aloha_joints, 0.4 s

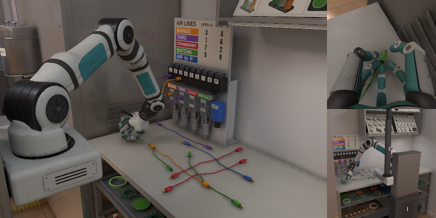R joints -28 60 83 58 50 -21, 528 437 32, -25 60 -76, 97 15 -20, 27, tips 0 -25 147, 41 -13 147, 13 19 147, -10 13 147, -11 -4 146. Torso joints 764. Base. Camera -85 -710 594, 55 77 -32, 81 -58 0
[-0.491, 1.050, 1.442, 1.013, 0.877, -0.359, 0.17, 0.000, -0.025, 0.147, 0.041, -0.013, 0.147, 0.013, 0.019, 0.147, -0.010, 0.013, 0.147, -0.011, -0.004, 0.146, 0.764, 0.000, 0.000, 0.000]

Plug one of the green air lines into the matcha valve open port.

[-0.491, 1.051, 1.439, 1.011, 0.878, -0.358, 0.07, 0.000, -0.014, 0.147, 0.028, -0.010, 0.149, 0.005, 0.007, 0.146, -0.009, 0.013, 0.147, -0.011, -0.003, 0.146, 0.764, 0.000, 0.000, 0.000]
